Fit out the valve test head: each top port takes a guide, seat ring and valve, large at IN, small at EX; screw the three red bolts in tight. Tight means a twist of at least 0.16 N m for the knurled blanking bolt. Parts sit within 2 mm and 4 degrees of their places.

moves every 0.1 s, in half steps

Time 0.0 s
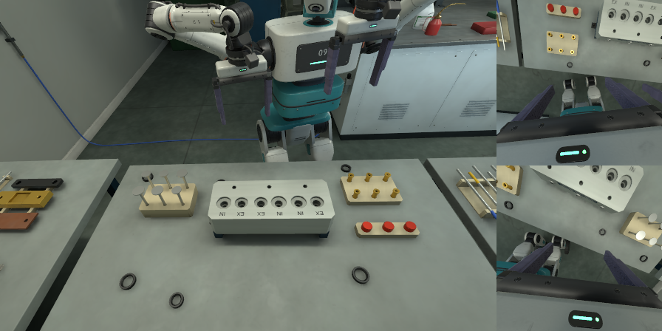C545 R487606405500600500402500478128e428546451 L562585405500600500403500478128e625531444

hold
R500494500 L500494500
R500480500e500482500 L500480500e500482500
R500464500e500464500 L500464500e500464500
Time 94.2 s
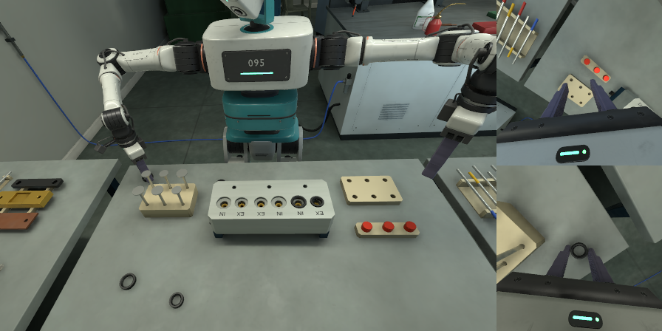C545 R386666405500600500436500577041e364582475 L602613351500600500430500428055e631567417

R500500500500500500460
R500500500500500500490
R500496500500500500490
R503480497500500500490
R506458495
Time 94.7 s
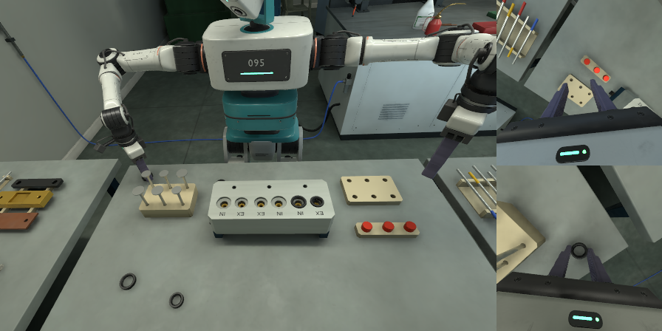C545 R387664405500600500436500577041e364582475 L602613351500600500430500428055e631567417

R516434488
R528416480
R534408478
R535408477
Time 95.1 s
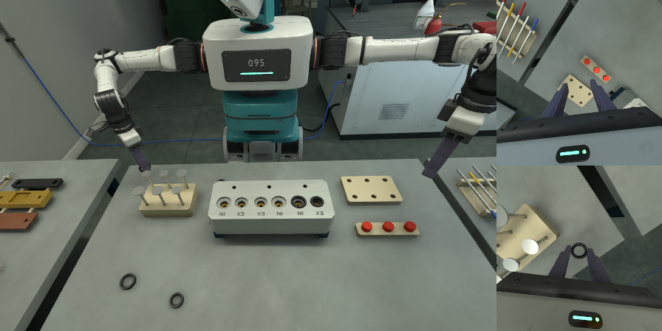C545 R392647401500600500436500577040e363581471 L602613351500600500430500428055e631567417

R544418471
R555432462
R569460452
R580486445e508446401
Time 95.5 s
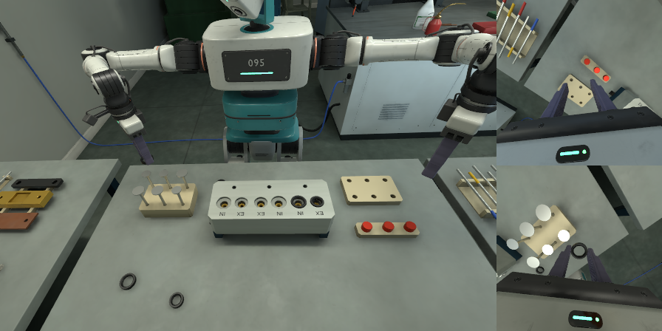C545 R404633393500600500436500577040e362573455 L602613351500600500430500428055e631567417

R585496443
R585496443
R587500441
R587500441
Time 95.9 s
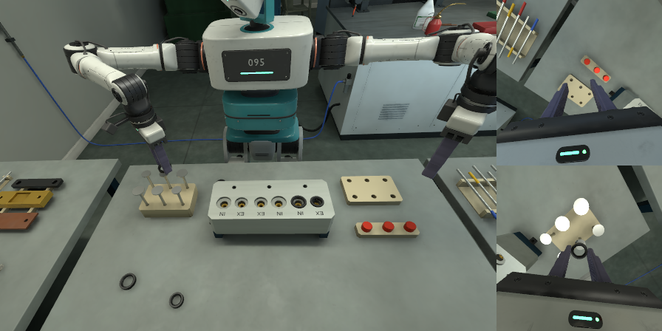C545 R422632381499600501436499577040e368562431 L602613351500600500430500428055e631567417

R587500441e552470405
R586498440e559470413
R584498441
R585500443
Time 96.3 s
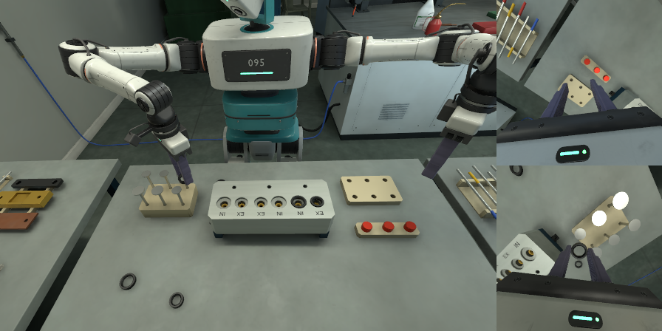C545 R441632368500600501436499577040e381556411 L602613351500600500430500428055e631567417

R586500440
R586498440
R584498441497500500500
R580500445e576496451
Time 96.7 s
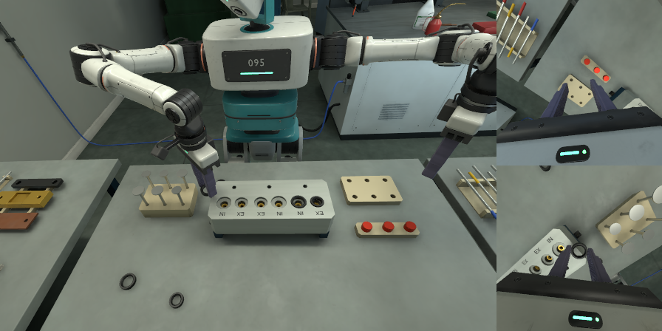C545 R460631356500600501436499577040e398555396 L602613351500600500430500428055e631567417

R558510459e560498465
R534520475
R513516488
hold
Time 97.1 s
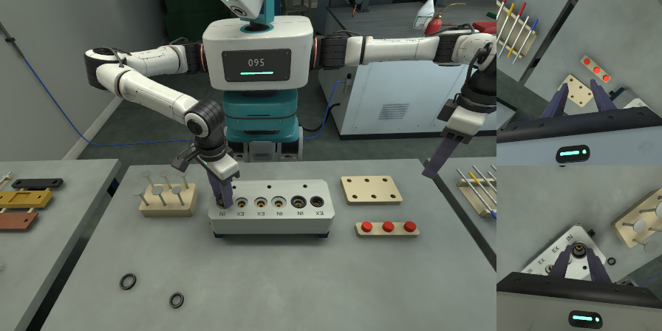C545 R470634350500600500436500577040e408556390 L602613351500600500430500428055e631567417

hold
hold
hold
R499506499
R499512499
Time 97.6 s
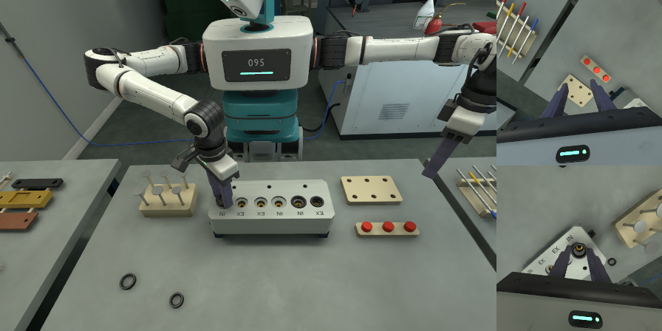C545 R469635349500600500436500577040e407556390 L602613351500600500430500428055e631567417

R499514499
R500512500
R500508500
hold
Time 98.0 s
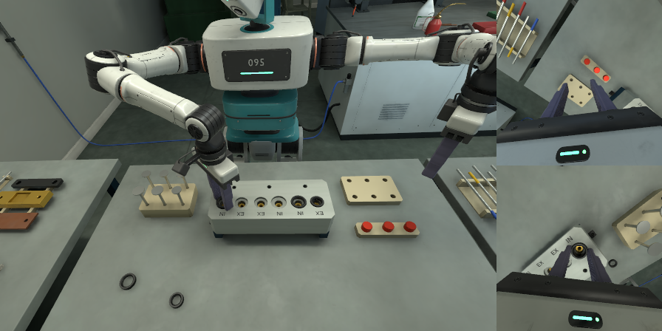C545 R469637349500600500436500577040e407557390 L602613351500600500430500428055e631567417

hold
hold
R500500500500500500518
hold
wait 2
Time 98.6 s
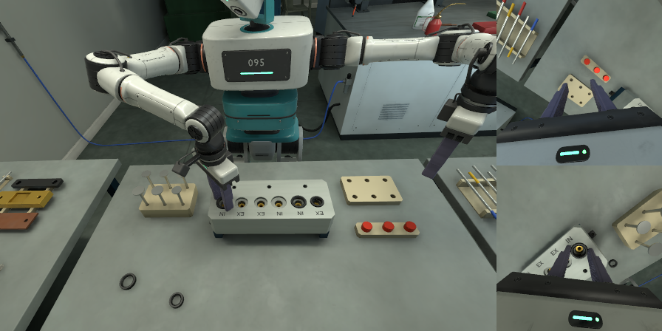C545 R469637349500600500436500577053e407557390 L602613351500600500430500428055e631567417

hold
hold
R499490499
R493472495500498500500
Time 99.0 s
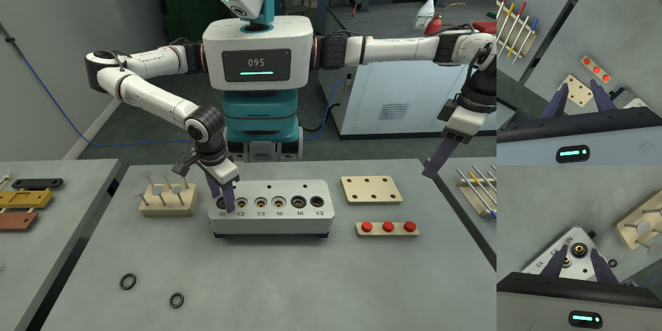C545 R469636349500600500436500577058e407557390 L602613351500600500430500428055e631567417

R473470484499492501500
R441486464497488503500
R421502450497486503500
R412512447499484501500
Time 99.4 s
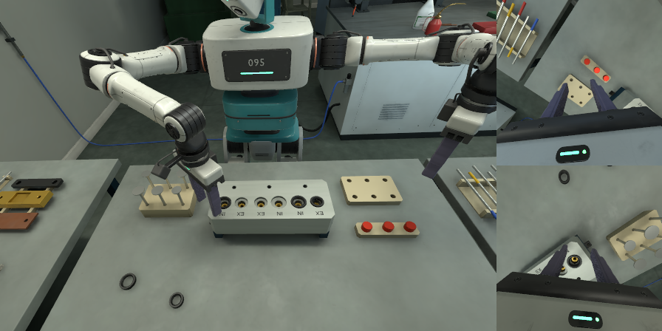C545 R458633342499600498430500571058e403557393 L602613351500600500430500428055e631567417

R411520448497482503500
R414526448497484503500
R417532448497484503500
R417538448496484504500
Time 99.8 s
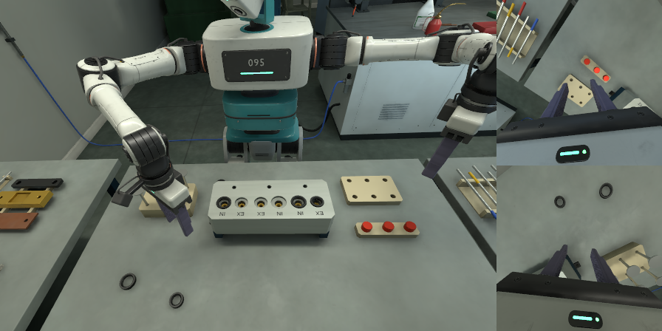C545 R439638331498600497421501562058e398563394 L602613351500600500430500428055e631567417

R418540450496484504500
R418540450496484504500
R418540450496482501500
R419540449496482501500
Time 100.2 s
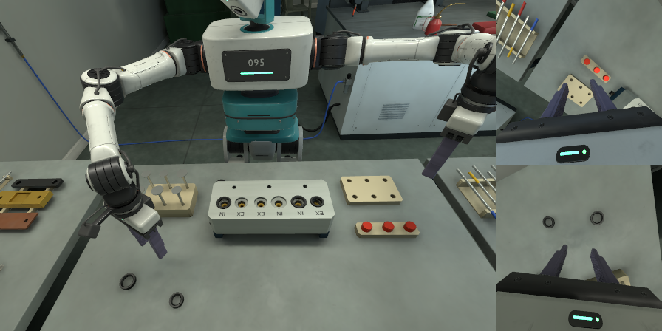C545 R421647320497600494414501551058e397570394 L602613351500600500430500428055e631567417

R419540449496484504500
R421540450496484504500
R436538458496486504500
R460536474497490503500
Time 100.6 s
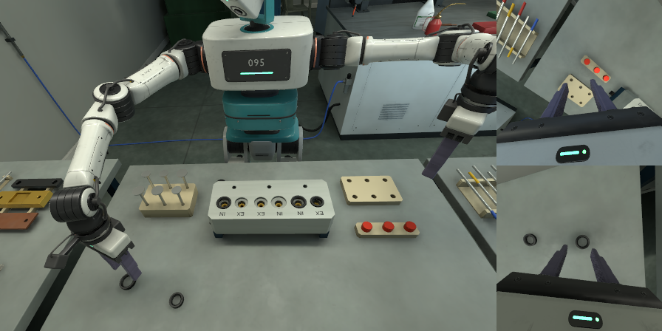C545 R405655311497600492409500542058e403578390 L602613351500600500430500428055e631567417

R481528485497494503500
hold
R500502497
hold
